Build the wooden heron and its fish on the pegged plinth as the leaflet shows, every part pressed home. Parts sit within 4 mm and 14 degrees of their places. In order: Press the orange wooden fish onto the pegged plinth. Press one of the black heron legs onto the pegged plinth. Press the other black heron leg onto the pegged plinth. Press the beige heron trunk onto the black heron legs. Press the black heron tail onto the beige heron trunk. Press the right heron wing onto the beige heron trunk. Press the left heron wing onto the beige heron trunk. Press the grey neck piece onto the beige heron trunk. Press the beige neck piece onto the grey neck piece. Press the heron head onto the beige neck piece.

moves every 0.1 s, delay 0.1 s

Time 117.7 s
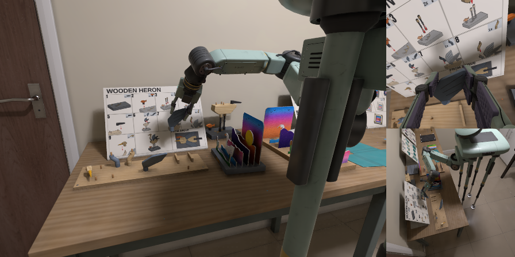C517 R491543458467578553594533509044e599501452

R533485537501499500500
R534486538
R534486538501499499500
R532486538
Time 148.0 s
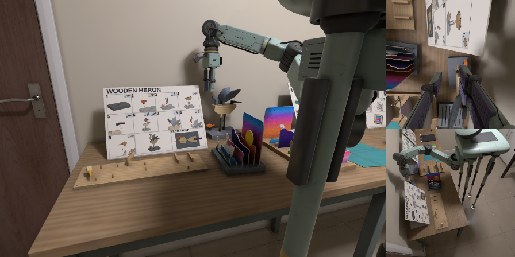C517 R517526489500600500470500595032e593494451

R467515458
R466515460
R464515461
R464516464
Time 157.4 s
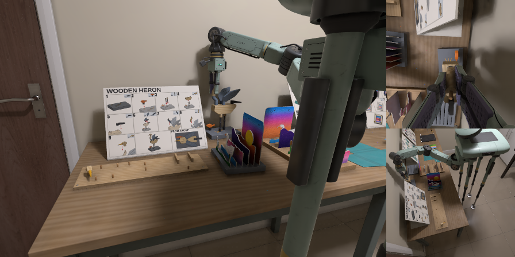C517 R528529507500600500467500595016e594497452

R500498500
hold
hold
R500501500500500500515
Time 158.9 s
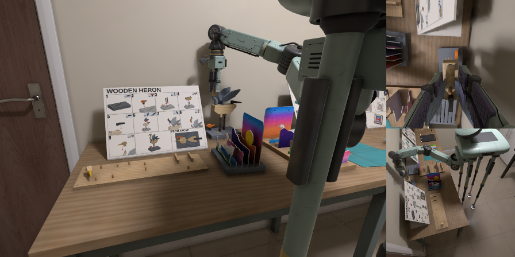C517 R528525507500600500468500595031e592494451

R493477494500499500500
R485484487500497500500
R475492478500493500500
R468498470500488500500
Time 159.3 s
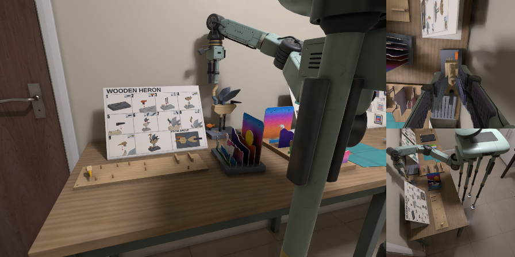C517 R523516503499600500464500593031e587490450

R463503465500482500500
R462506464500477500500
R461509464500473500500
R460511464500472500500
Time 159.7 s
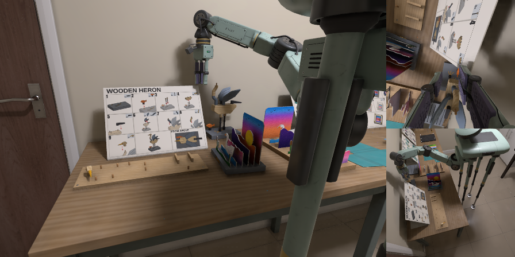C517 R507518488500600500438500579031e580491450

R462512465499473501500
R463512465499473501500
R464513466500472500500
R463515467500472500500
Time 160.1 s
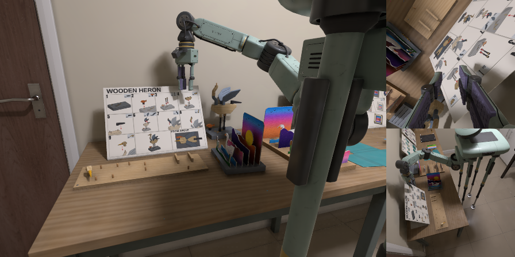C517 R490523473500600500412500547031e570494451

R462516466500472501500
R462516465500472501500
R463516465500473501500
R463516465500473501500
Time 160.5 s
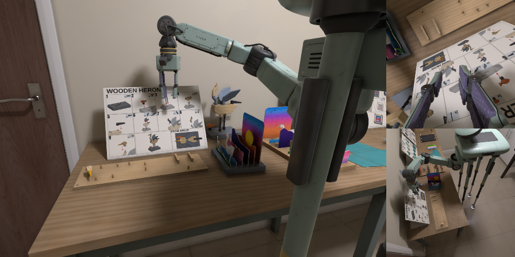C517 R473530459500600500400500505031e556498450

R463517465500473501500
R463518465500473500500
R463518464500476500500
R464518463500480501500
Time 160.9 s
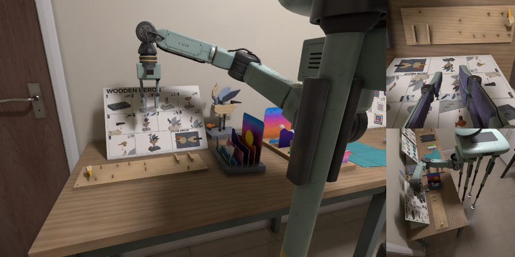C517 R456537444500600500406500465031e540503446

R466519463500486501500
R466520463500492501500
R466520463500496501500
R466521463
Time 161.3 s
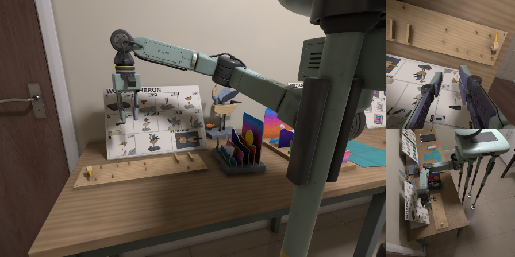C517 R440546428499600499415499448031e526507438

R468523464
R471525466
R472527467
R473529469
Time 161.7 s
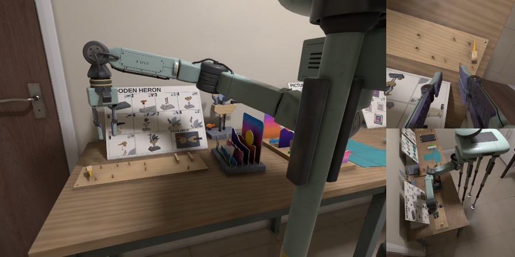C517 R426556412499600499415499447031e512512427

R479530475
R486529482
R493523490
R498515497
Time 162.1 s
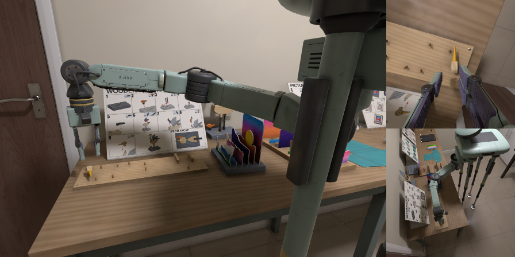C517 R417569403499600499415499448031e506518420

R500508500
hold
hold
hold
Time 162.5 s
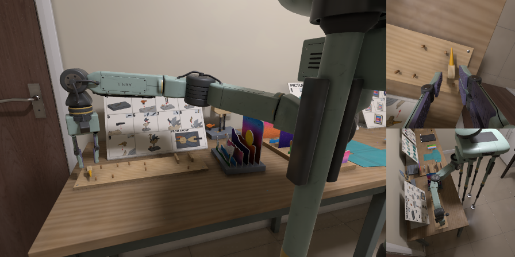C517 R417572403499600500415499448031e506519421

R499504499
R499509498500500499500
R499514498
R499514499
R500512500
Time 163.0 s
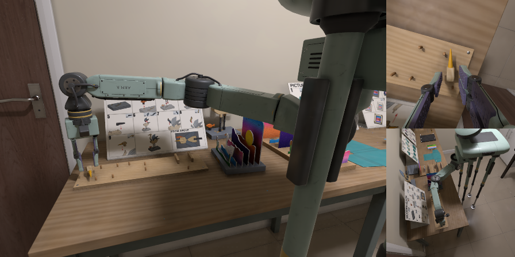C517 R417577402500600499415499448031e505522420

R500508500
R500505500
hold
hold
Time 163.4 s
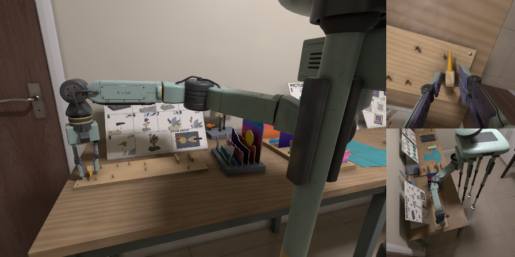C517 R417580402500600499415499448031e505523420

R500500501500500500477
hold
R500500500
hold
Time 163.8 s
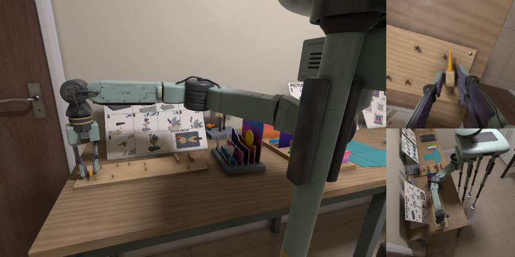C517 R417580402500600499415499448018e505523420

hold
hold
hold
hold
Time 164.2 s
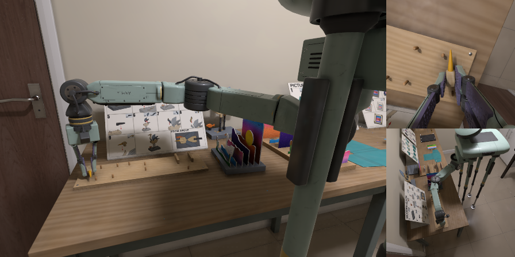C517 R417580402500600499415499448015e505523420

hold
hold
R501493501
R503485502500501500500
R510478509500502500500
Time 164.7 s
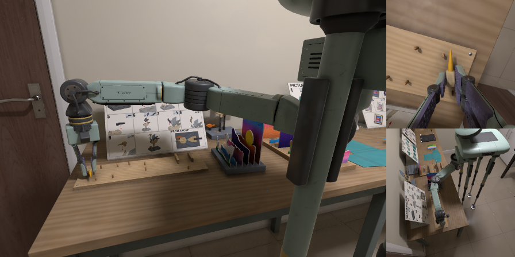C517 R417578402500600500415499448015e506521421

R518474517500503500500
R525473525500505500500
R530475530500508499500
R532478532499512499500
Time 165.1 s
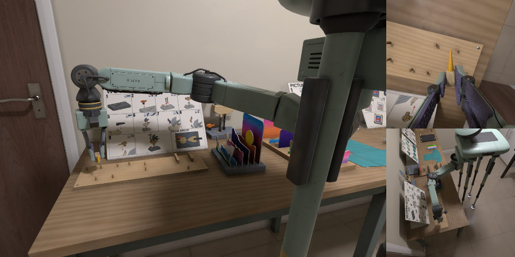C517 R426567410499600500412499453015e516515432

R533480532499514499500
R533482531500516499500
R532484530500517499500
R533485530500517499500
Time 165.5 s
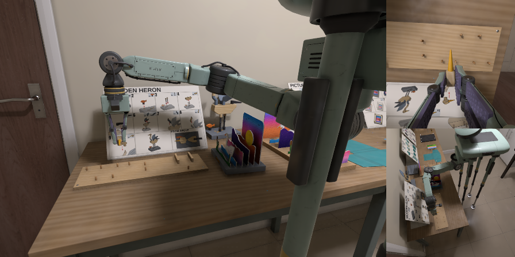C517 R441558423499600500403499474015e530510442

R534485530499517499500
R533484529499517499500
R532484529500517499500
R532485529500517499500
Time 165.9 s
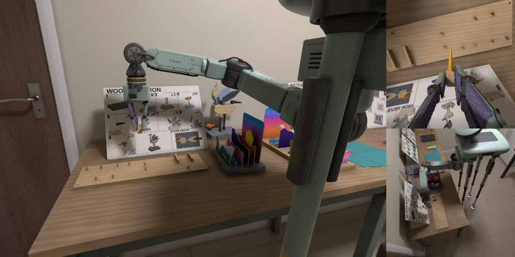C517 R456551436499600500400499500015e546506449

R532485529500517499500
R532484528500518500500
R531484527500518500500
R532484528500517499500
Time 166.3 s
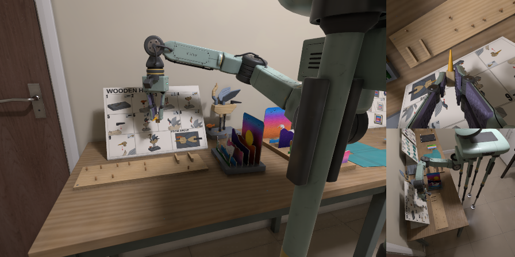C517 R470544448499600500404499526015e560502453

R532484530500517499500
R532483530500517500500
R531482529500517500500
R530482529500517499500
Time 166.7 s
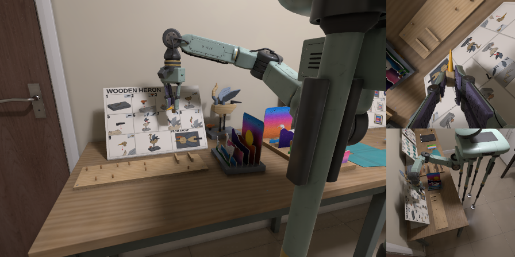C517 R484537460499600500413499550015e574499454

R531482530500517499500
R530484530500517499500
R530483532500517500500
R530483532500517500500
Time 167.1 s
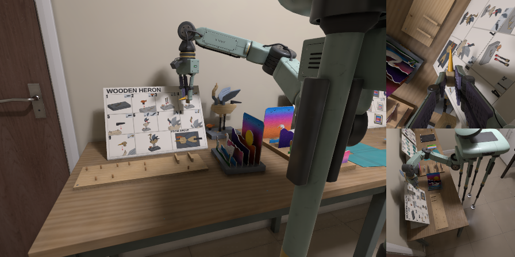C517 R498529473500600500430500571015e583495452

R530482531500517499500
R529480531501517499500
R528479531501516500500
R530478534500514500500
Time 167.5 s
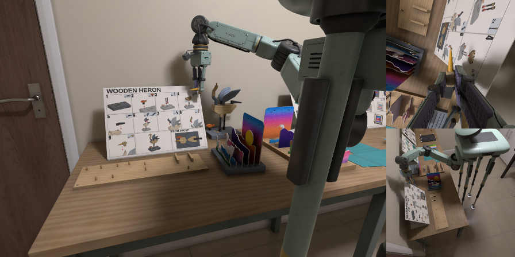C517 R512521487500600500450500587015e589491450

R529479534500511499500
R527481533501508499500
R522483529501505500500
R517488523
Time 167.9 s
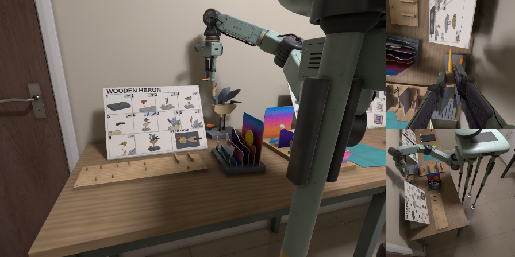C517 R524512501500600499464500593015e588488449

R512495517501501499500
R506502510
R501506503
R500505501
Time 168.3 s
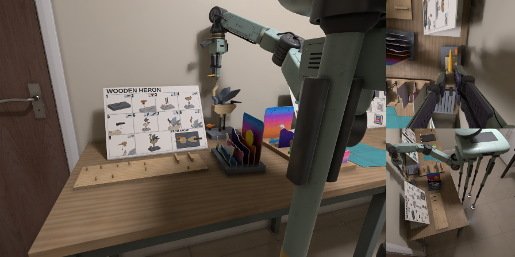C517 R529510507500600500466500594015e587488449

hold
hold
hold
R499502499
R499505499
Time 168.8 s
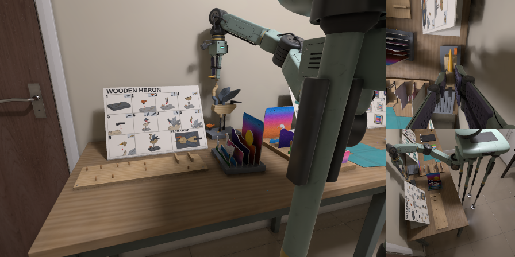C517 R529511507500600500466500594015e587488449

R499507500
R500508500
R500505500
hold
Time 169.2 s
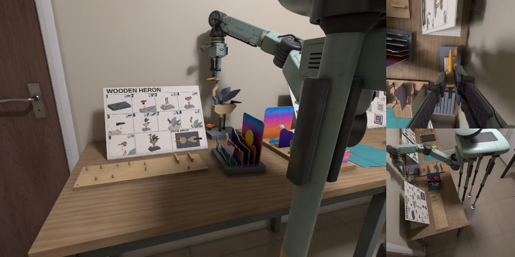C517 R529514507500600500466500594015e588490449

hold
R500501500
R500502500
R500507500
R500511500
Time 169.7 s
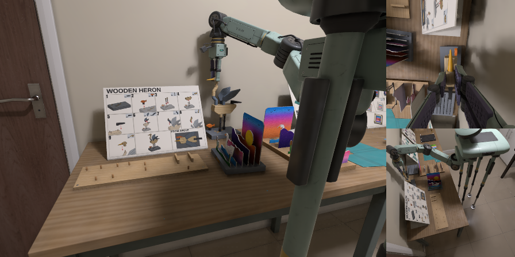C517 R528515507500600500465500594015e589490450

R501510500
R501508501499500500500
R501503501
R501499501
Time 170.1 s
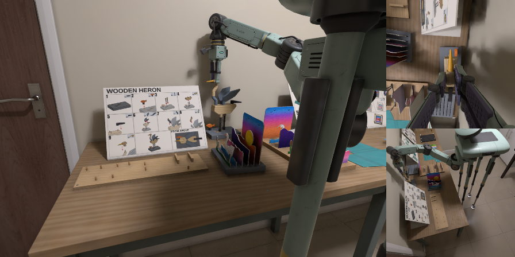C517 R529516506500600500466500594015e589491450

hold
R500499500
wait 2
R500500500500500500515
R500501500
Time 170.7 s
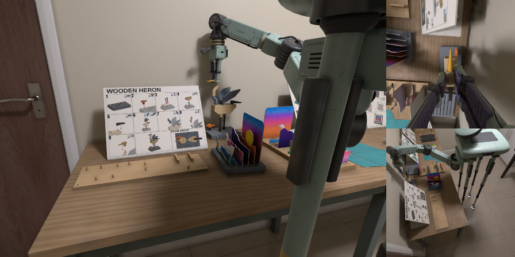C517 R529516507500600500466500594015e589491450

hold
R501501500
hold
hold
